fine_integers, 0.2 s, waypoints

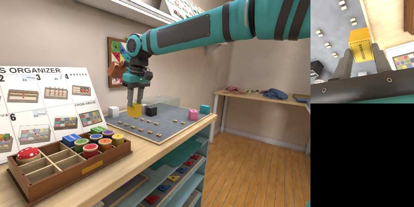R 630 -260 982, 12 -7 -99, 45 89 -1, 38. Camera 365 355 1136, 27 -94 -22, -96 -28 4
63009,-25959,98200,6913,29283,-610,3773

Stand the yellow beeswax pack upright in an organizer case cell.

65924,-19774,98207,6472,29351,-438,3291
